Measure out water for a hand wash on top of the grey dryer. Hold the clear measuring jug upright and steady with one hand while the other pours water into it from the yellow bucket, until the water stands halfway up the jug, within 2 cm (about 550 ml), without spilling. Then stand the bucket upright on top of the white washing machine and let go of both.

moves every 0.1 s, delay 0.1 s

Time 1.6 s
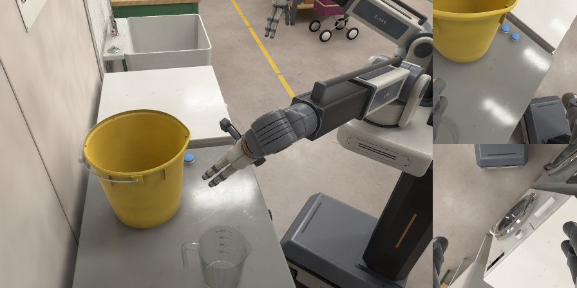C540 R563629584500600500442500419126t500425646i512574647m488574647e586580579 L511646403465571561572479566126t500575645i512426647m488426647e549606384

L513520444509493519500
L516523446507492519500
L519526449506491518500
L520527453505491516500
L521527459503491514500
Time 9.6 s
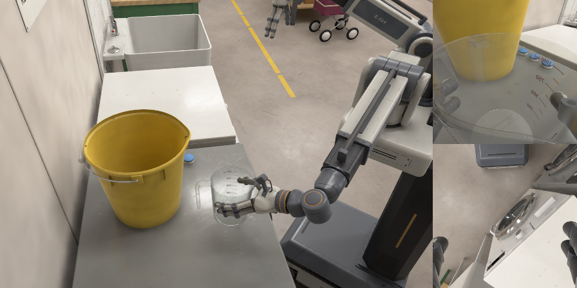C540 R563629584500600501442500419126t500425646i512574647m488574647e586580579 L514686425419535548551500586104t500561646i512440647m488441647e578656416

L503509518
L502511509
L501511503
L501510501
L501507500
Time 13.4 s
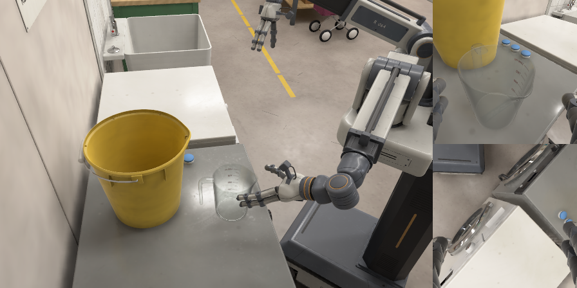C540 R545637551486593467449465422126t500425646i512574647m488574647e577590568 L532674425432549555560493580126t500575645i512426646m488426647e586636412

R486506439477503503500 L501450513491511478500
R490505440476504502500 L492454517489509478500
R492505441476505500500 L484457519487508478500
R494504442475506498500 L475462522485505480500
R496503442475507496500 L467466524483503482500
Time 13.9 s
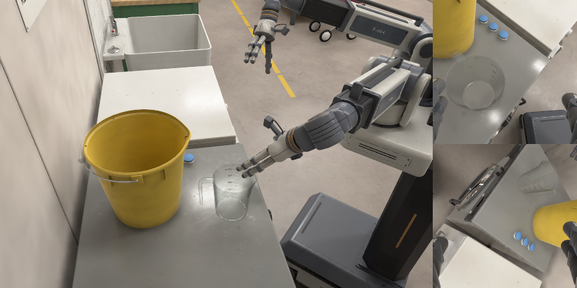C540 R538640517481571433445435447126t500425646i512574647m488574647e575602558 L528650433469582548567483572126t500575645i512426646m488426647e566606420

R498503444474509495500 L461471527482501485500
R499504446474510493500 L457474528481500487500
R499506449474511490500 L454479528481498490500
R498508451474511488500 L452482528480497493500
R497512453475512486500 L451485529480496496500
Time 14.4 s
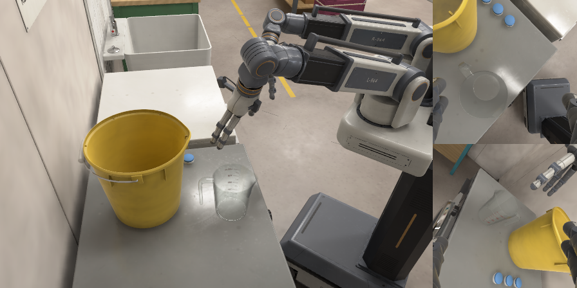C540 R537642492476544413431429483126t500425646i512574647m488574647e577620546 L509640445487597522564491576126t500575645i512426646m488426647e537588444

R497515455476512484500 L450487530481495498500
R496519458477513482500 L450490530481494500500
R494523460477513481500 L450492530481493502500
R492528463479513480500 L453494529481493504500
R491531464481513480500 L456496528482493506500
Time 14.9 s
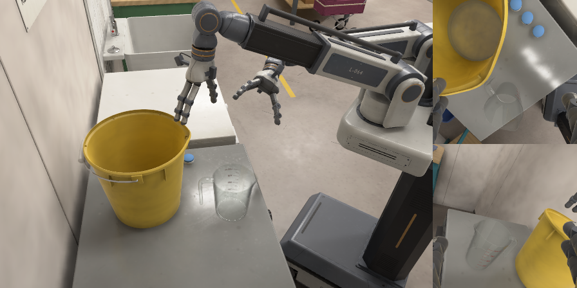C540 R533650470465516408415454524126t500425646i512574647m488574647e580641531 L484636459489599487556517581126t500575645i512426646m488426647e513583472

R490533467483513480500 L462499525484493507500
R491534470485512481500 L468500522487493508500
R492532476489509484500 L476500518489495507500
R494526481492507487500 L483501514491496506500
R496518487494505491500 L489501510494497505500
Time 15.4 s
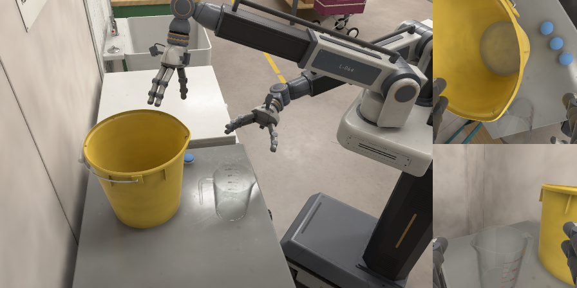C540 R528668454451506413413494549126t500425646i512574647m488574647e581658516 L466636470481590461543543579126t500575645i512426646m488426647e502587492

R498511491496504495500 L494500506496498504500
R500505496499502498500 L497499503
R501501499500501499500
hold
hold
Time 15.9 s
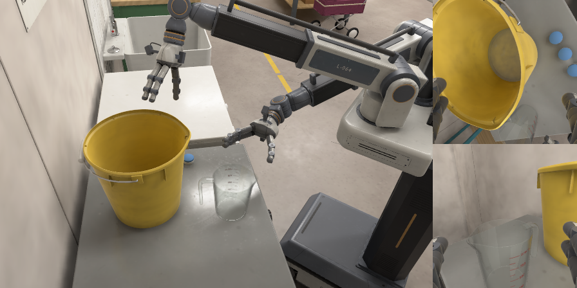C540 R527671452448505415415500552126t500425646i512574647m488574647e581661513 L464636471479588458540547579126t500575645i512426646m488426647e501589495

hold
hold
L502498500
R502496501 L503498500
hold
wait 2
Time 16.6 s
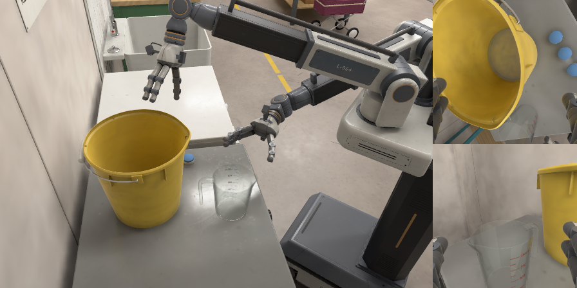C540 R527671452448505415415500552126t500425646i512574647m488574647e581660514 L464636471479588458540547579126t500575645i512426646m488426647e502589495

R502506500 L501503500
R504513499 L502508500
R504524499 L502515500
R503532499 L501520499
R500538496 L499524498
R496539490 L499527496
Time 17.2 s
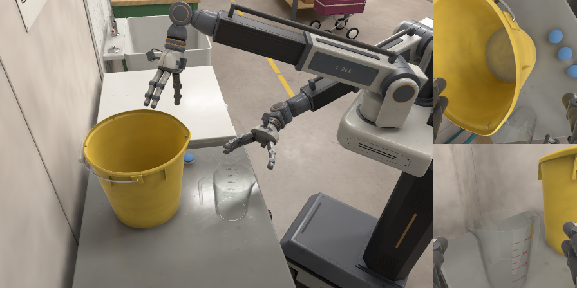C540 R528682451448505415415500552126t500425646i512574647m488574647e581671513 L464644471479588458540547579126t500575645i512426646m488426647e502596494

R491535483 L499528496
R487528477 L500530496
R485517474 L499529496
R484508473 L499528496
R486501475 L499525496
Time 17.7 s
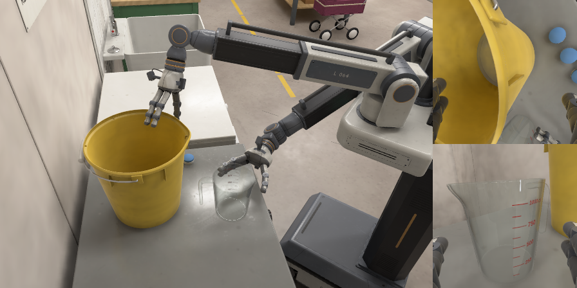C540 R522696441448505415415500552126t500425646i512574647m488574647e573683502 L463659469479588458540547579126t500575645i512426646m488426647e501609492

R488499478 L500521497
R491499483 L501516498
R494499488 L501511499
R496499494 L501505500
R499499496
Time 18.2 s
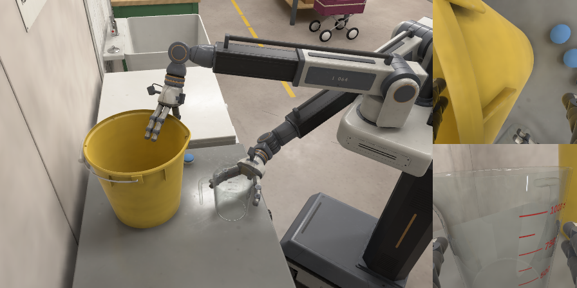C540 R516697432448505415415500552126t500425646i512574647m488574647e568684495 L463668467479588458540547579126t500575645i512426646m488426647e501616491

L501498501
hold
hold
Rt500504500i500496500m500496500 Lt500495500i500505500m500504500
Rt500505500i500495500m500495500 Lm500505500
Lt500495500i500505500
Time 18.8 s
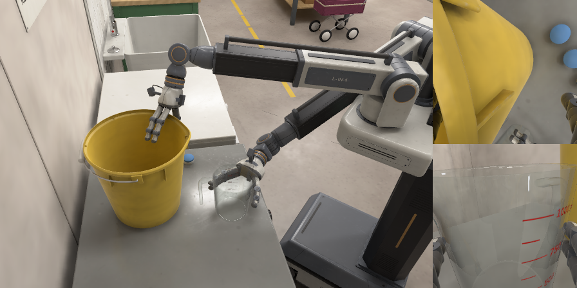C540 R516697431448505415415500552125t500428646i512570647m488570647e568684495 L463669467479588458540547579124t500571646i512430647m488430647e501616491

Rt500504500i500496500m500496500 Lt500496500i500505500m500504500
Rt500504500i500496500m500496500 Lt500496500i500505500m500504500
Ri500496500m500496500 Li500505500m500504500
Rt500503500i500496500m500496500 Lt500497500i500504500m500504500
Rt500503500i500496500m500496500 Lt500497500i500504500m500504500
Ri500496500m500496500 Lt500497500i500504500m500504500
Rt500503500i500496500m500496500 Lt500497500i500504500m500504500
Rt500498500i500501500m500496500 Lt500497500i500504500m500504500
Rm500501500 Lt500497500i500505500m500504500
Rt500513502i500490501m500491501 Lt500497500i500505500m500504500
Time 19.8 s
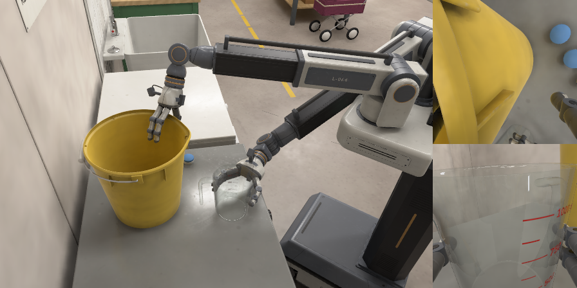C540 R516697431448505415415500552111t500434646i512563647m488561647e568684495 L463669467479588458540547579100t500561646i512444647m488442647e501616491

Rt500531502i500477502m500480502 Lt500497500i500505500m500504500
Rt500541499i500468501m500469501 Lt500497500i500505500m500504500
Rt500537499m500469500 Lt500497500i500505500m500504500
Rt500537498i500467500m500467499 Lt500496500i500505500m500504500
Lt500496500i500505500m500504500
Rt500536498i500466500 Lt500496500i500505500m500504500
Lt500496500i500505500m500504500
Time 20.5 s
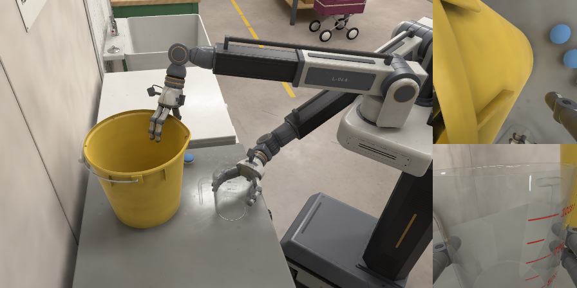C540 R516697431448505415415500552103t500440646i512561647m488559647e568684495 L463669467479588458540547579081t500552646i512456647m488452647e501616491

Lt500496500i500505500m500504500
Lt500496500i500505500m500504500
Lt500496500i500505500m500505500
Lt500496500i500505500m500505500
Lt500496500i500505500m500505500
Lt500496500i500505500m500505500
Lt500496500i500505500m500505500
Lt500496500i500505500m500505500
Lt500496500i500505500m500505500
Lt500495500i500505500m500505500
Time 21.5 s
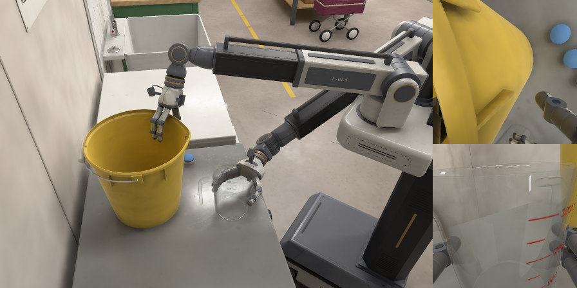C540 R516697431448505415415500552103t500440646i512561647m488559647e568684495 L463669467479588458540547579060t500542646i512468647m488463647e501616491

Lt500495500i500505500m500505500
Lt500495500i500505500m500505500
Lt500495500i500505500m500505500
Lt500495500i500505500m500505500
Lt500495500i500505500m500506500
Lt500495500i500505500m500506500
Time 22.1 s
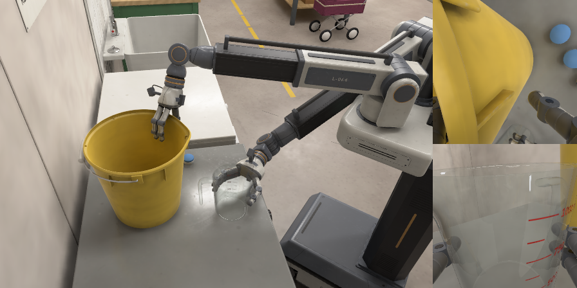C540 R516697431448505415415500552103t500440646i512561647m488559647e568684495 L463669467479588458540547579044t500534646i512475647m488471647e501616491

Lt500495500i500505500m500506500
Lt500494500i500505500m500506500
Lt500494500i500505500m500506500
Lt500494500i500505500m500506500
Lt500494500i500505500m500506500
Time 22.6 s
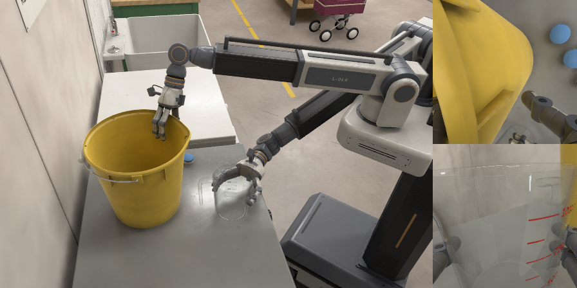C540 R516697431448505415415500552103t500440646i512561647m488559647e568684495 L463669467479588458540547579026t500525646i512483647m488480647e501616491

Lt500494500i500505500m500506500
Lt500494500i500505500m500506500
Lt500494500i500505500m500506500
Lt500494500i500505500m500506500
Lt500494500i500505500m500506500
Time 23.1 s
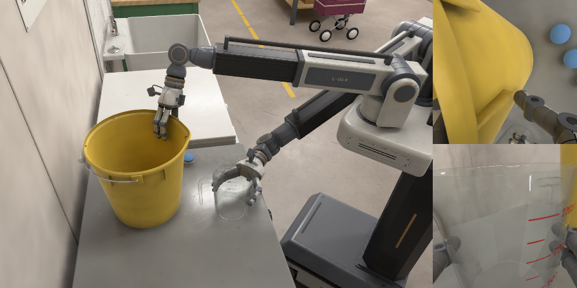C540 R516697431448505415415500552103t500440646i512561647m488559647e568684495 L463669467479588458540547579010t500517646i512490647m488489647e501616491

Lt500497500i500506500m500506500
Lt500500499i500501500m500506500
Lt500487494i500508496m500508496
Lt500474487i500516491m500515491
Lt500466480i500522487m500521487
Lt500468481m500520488
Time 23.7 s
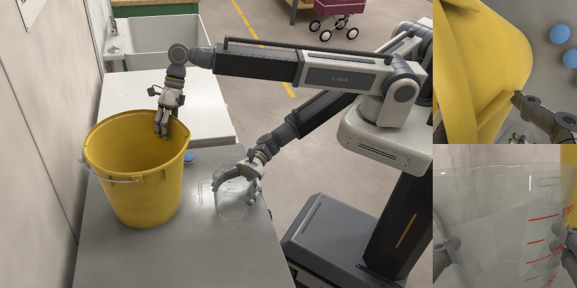C540 R516697431448505415415500552103t500440646i512561647m488559647e568684495 L463669467479589459540546579001t500513645i512495645m488495645e501616491

Li500521488
Lm500521488
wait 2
L501492500
L501486499500500500500
L501478501501499500500
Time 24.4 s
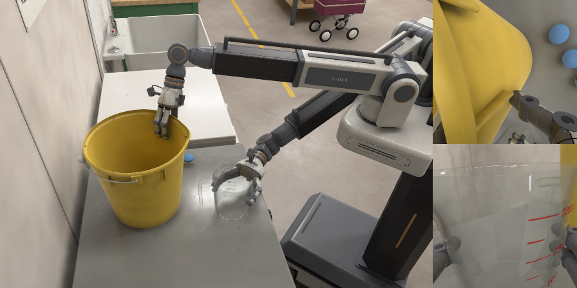C540 R516697431448505415415500552103t500440646i512561647m488559647e568684495 L462668467480589460541545580000t500513645i512496645m488495645e500614490

R501498501 L503472503502498500500
L504466507502497499500
L506462508503496499500i500519489m500519489
L507456511504494499500
L509457512506492499500
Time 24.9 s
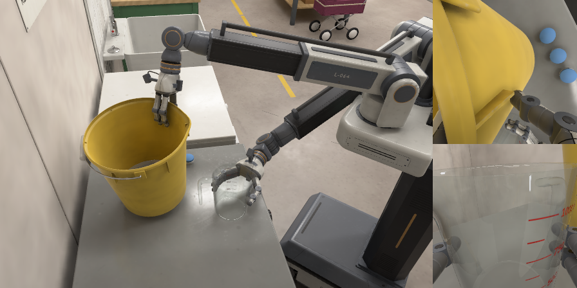C540 R515697431448505415415500552103t500440646i512561647m488559647e568684495 L464652471488595471537532587000t500514645i512497645m488496645e497600488

L509460513508490498500
L511465514509489498500
L512471516507488498500
L513476518505488499500
L513481519504487500500
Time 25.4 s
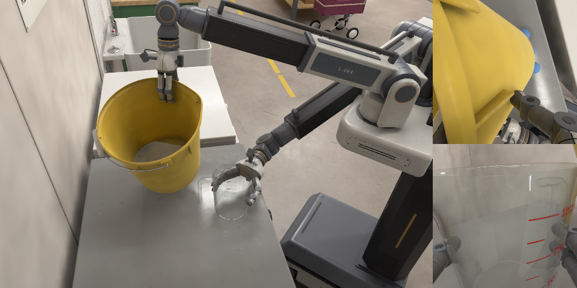C540 R515697431448505415415500552103t500440646i512561647m488559647e568684495 L469640478498599486522514596000t500513645i512496645m488496645e495585486

L513481518504486500500
L512481515505485501500
L510481512505484501500
L508482508505484501500
L506482504505484501500
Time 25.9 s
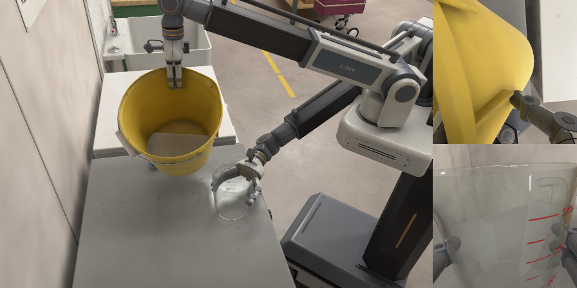C540 R515697431448505415415500552103t500440646i512561647m488559647e568684495 L473633485500600500496500600000t500513645i512496645m488496645e498579485

L504483498506483502500
L502483494507483502500
L501484491508483503500
L500485488509483504500
L500486485509483504500
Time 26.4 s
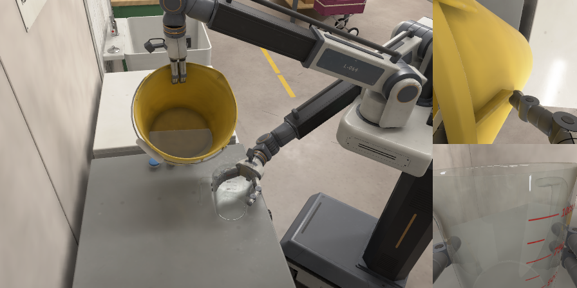C540 R515697431448505415415500552103t500440646i512561647m488559647e568684495 L473628482494598518468482593000t500512645i512495646m488495646e501576473

L500486482509484505500i500522487
L501487481510484506500
L502489480511484508500
L503490481511485509500
L504491481511486509500m500522488
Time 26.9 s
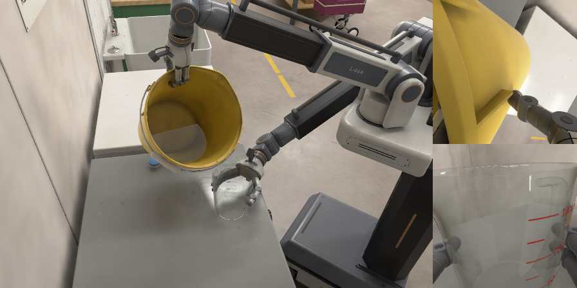C540 R515697431448505415415500552103t500440646i512561647m488559647e568684495 L472624473477591534447459575000t500511644i512494646m488494646e510577458

L505491482510487509500
L506492483510487509500t500472482i500525485m500522487
L506493485509488510500
L506494486508489509500
L507494488506490508500
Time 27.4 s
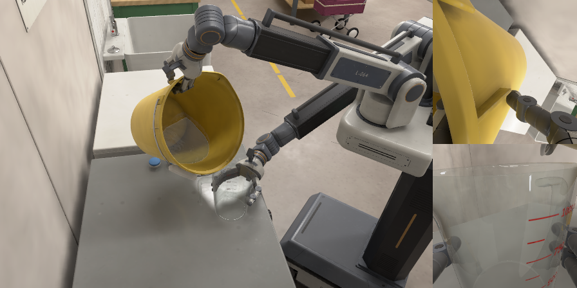C540 R515697431448505415415500552103t500440646i512561647m488559647e568684495 L473623465455579541441439553000t500509644i512493647m488494646e523583448

L507494489505491507500
L507495493504493507500t500474484m500524486
L506495494503495505500
L505495496502496504500
hold
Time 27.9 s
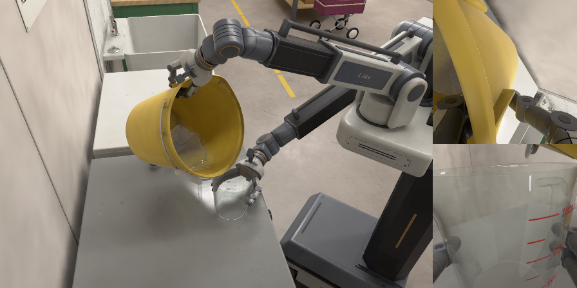C540 R515697431448505415415500552103t500440646i512561647m488559647e568684495 L474623461443572540442430541000t500509644i512493647m488493646e531587445

L503495499501499502500
Lt500475484i500527484
hold
hold
hold
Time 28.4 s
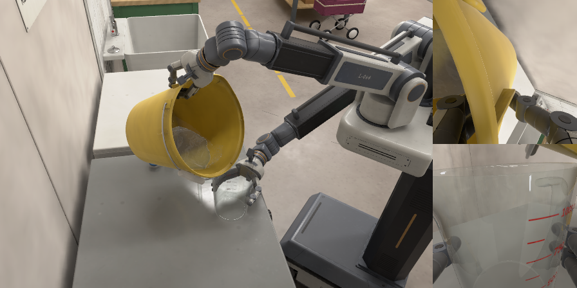C540 R515697431448505415415500552103t500440646i512561647m488559647e568684495 L474623461442571541442429541000t500509644i512493647m488493646e532587445

hold
hold
hold
hold
hold
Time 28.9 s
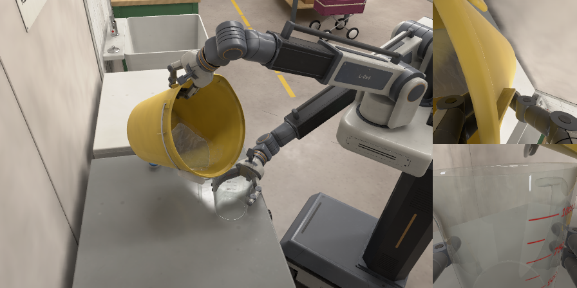C540 R515697431448505415415500552103t500440646i512561647m488559647e568684495 L474623461442571541442430541000t500509644i512493647m488493646e532587445

hold
hold
hold
hold
hold
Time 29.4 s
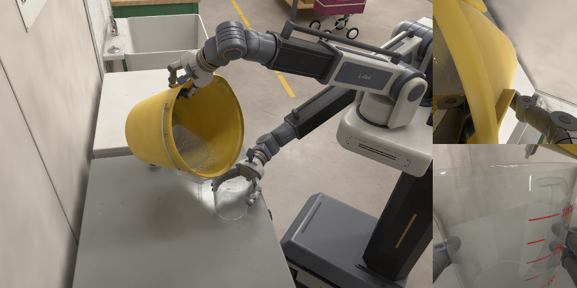C540 R515697431448505415415500552103t500440646i512561647m488559647e568684495 L474623461442571541442429541000t500509644i512493646m488493646e532587445

Lt500476485i500527483
hold
hold
L505494499501500502500
L507493499502500503500
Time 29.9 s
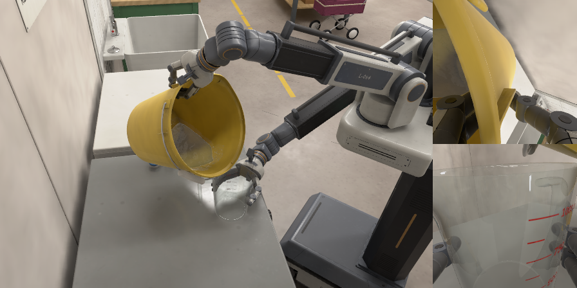C540 R515697431448505415415500552103t500440646i512561647m488559647e568684495 L474623461442570541443429540000t500509644i512493646m488493646e532587445

L508492499503500504500
L509492498503500504500
L509492498503500505500
L509492498503500505500
L509492498503500505500
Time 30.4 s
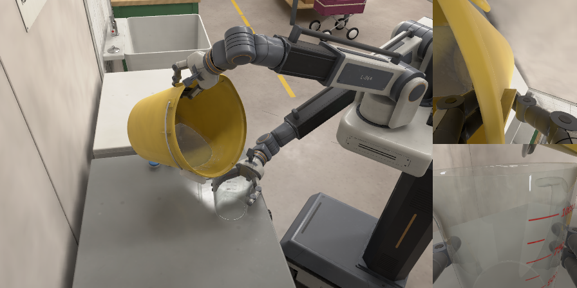C540 R515697431448505415415500552103t500440646i512561647m488559647e568684495 L477621460438564544447423537000t500509644i512493646m488493646e538589443

L509492497503500505500
L509493497504500505500
L508493497504500505500
L508494497503500505500
L507494497503500504500
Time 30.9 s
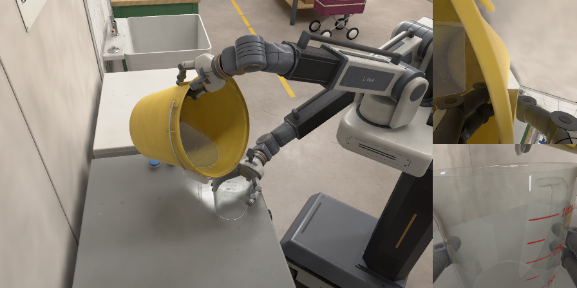C540 R515697431448505415415500552103t500440646i512561647m488559647e568684495 L480620459433557548453418532000t500509644i512493646m488493646e543592440

L507494497503500504500
L506493497503500504500t500476486i500528483m500524486
L506493497502500504500
L506494498502500503500
L506494498502500503500
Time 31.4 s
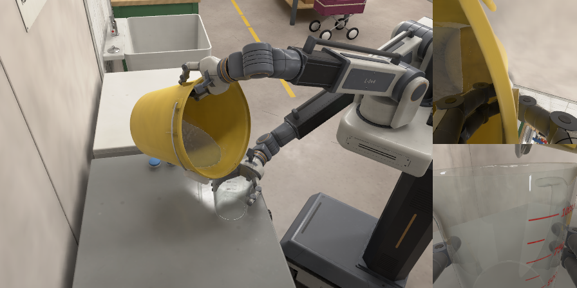C540 R515697431448505415415500552103t500440646i512561647m488559647e568684495 L482619457430552550457414529000t500509644i512493646m488493646e546594438

L505494499
L505494498501500503500
L505494499501500503500
L506494498502500503500
L505494498
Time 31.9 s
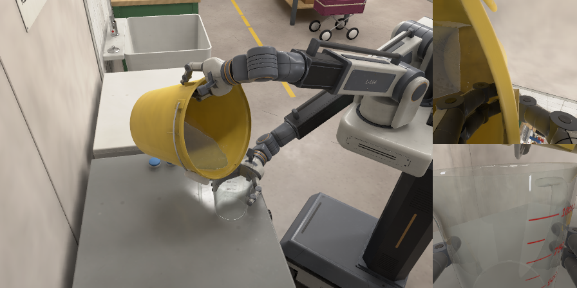C540 R515697431448505415415500552103t500440646i512561647m488559647e568684495 L483618456429548551460412527000t500509644i512493646m488493646e548595437

L505495498502500502500
L504495499502500503500
L503496500
L502496501502500503500
L502496501
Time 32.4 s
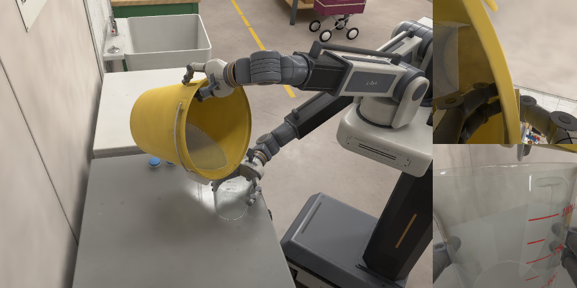C540 R515697431448505415415500552103t500440646i512561647m488559647e568684495 L483618456428546552462411525000t500509644i512493646m488493646e549597436

L503495500502500503500
L503495500i500529482
hold
hold
hold
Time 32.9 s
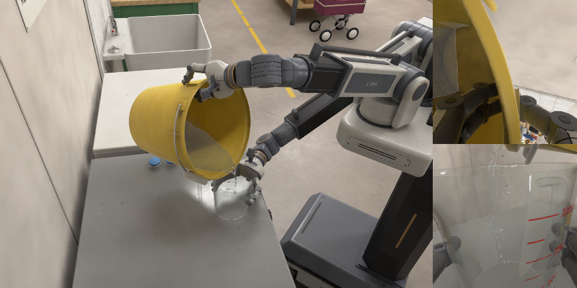C540 R515697431448505415415500552103t500440646i512561647m488559647e568684495 L483618456427544552463410524000t500509644i512493646m488493646e550597436

hold
hold
L503495501
hold
hold
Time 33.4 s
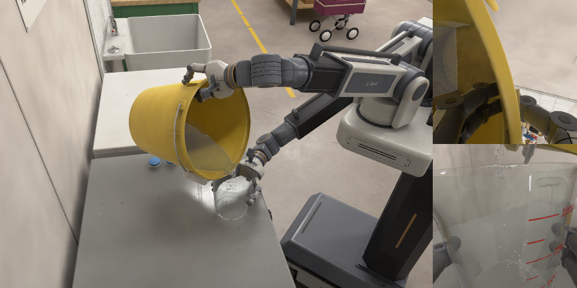C540 R515697431448505415415500552103t500440646i512561647m488559647e568684495 L483618456427544552463410524000t500509644i512493646m488493646e550597436

hold
hold
hold
L503495500501500502500
hold
